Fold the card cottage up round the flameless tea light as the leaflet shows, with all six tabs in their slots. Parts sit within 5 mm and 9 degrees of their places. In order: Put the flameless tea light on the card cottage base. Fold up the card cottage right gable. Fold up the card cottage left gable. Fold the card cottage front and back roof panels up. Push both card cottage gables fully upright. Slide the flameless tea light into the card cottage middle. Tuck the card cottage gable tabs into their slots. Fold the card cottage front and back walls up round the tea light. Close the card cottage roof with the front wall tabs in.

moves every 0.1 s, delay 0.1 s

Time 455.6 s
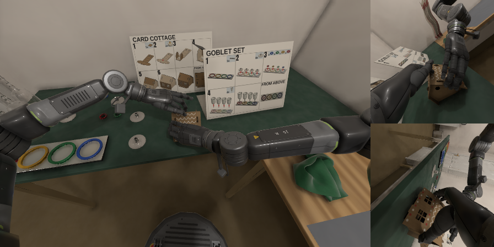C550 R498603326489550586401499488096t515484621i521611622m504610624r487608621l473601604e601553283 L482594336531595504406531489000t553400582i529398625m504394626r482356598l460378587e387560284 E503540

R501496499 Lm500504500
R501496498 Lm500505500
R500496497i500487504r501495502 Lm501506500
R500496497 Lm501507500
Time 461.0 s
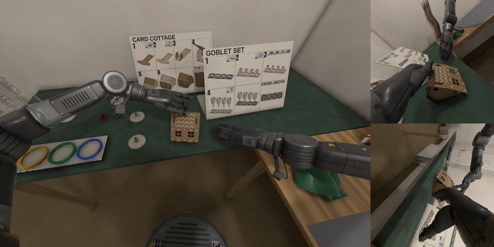C550 R544606325497553585400505494096t515487623i521606624m504607625r488607622l473602603e628546248 L482594337532595504406533489000t553400582i530398625m506395624r482356598l460378587e386561283 E503540

Lm499503502
Lm498503502
Lm497504502
Lm497505502
Rt502502501i500501500 Lm498505501
Rt528519503i501511496m500506499r499502499 Lm500504500
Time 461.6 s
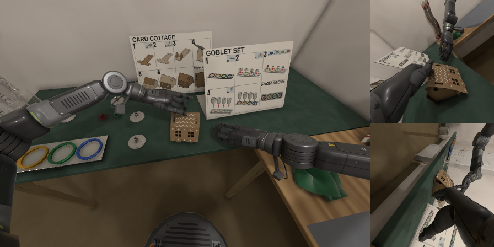C550 R544606325497553585400505494096t515487623i521606624m504607625r488607622l473602603e628546248 L482594336532595504406533489000t553400582i530398626m502398626r482356598l460378587e386561283 E503540

Rt554549493i503523487m500519496r498511496l498506497 Lm503500499
Rt557577473i505530479m500530490r497518492l495509494 Lm504497498
Rt524589455i505527478m501536481r496531480l491514489 Lm504497498
Rt499574456m501523485r497523484l490517484 Lm504496498
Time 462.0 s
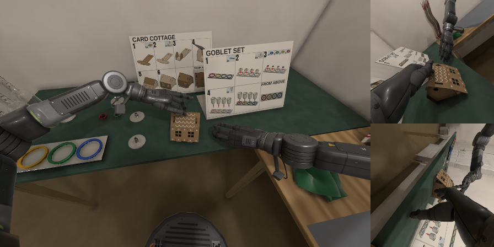C550 R544605325497552585400505493084t562527620i524625614m504626621r486618618l471605602e628546248 L482594336532595504406533489000t553400582i530398625m503398626r482356598l460378587e386561283 E503540

Rt486542470l492514486 Lm503498499
Rt492511492i500504496m500504496l496508491 Lm502501500
Rt496498505i501499501m500485510r500495505l498503496 Lm500504502
Rt492491512i502486512m500436520r502456519l501485510 Lm498503502
